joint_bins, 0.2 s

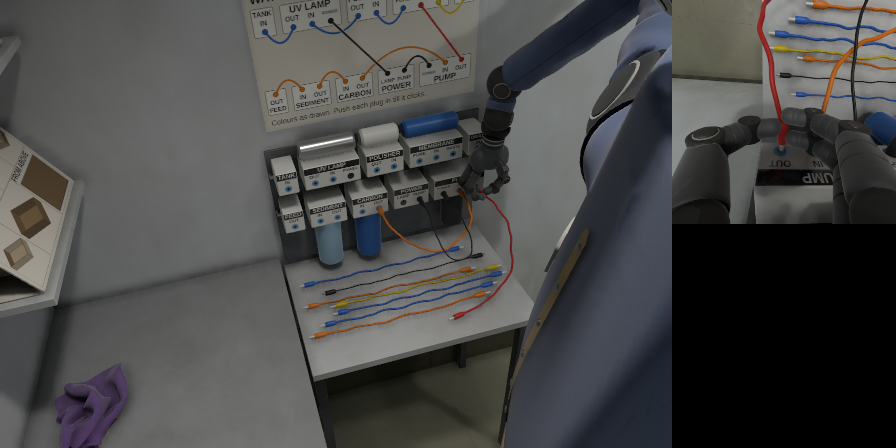R joints 29 100 -74 97 -39 1 51, 394 -875 936, 11 -4 -99, 77 63 6, 1, tips 0 -15 159, 15 6 162, -15 13 162. Torso joints 932. Base. Camera 152 473 1883, 38 -70 -61, -91 -41 -9

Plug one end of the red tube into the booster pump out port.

128 127 128 127 128 128 127 0 128 128 128 128 128 128 128 128 128 128 128 128 128
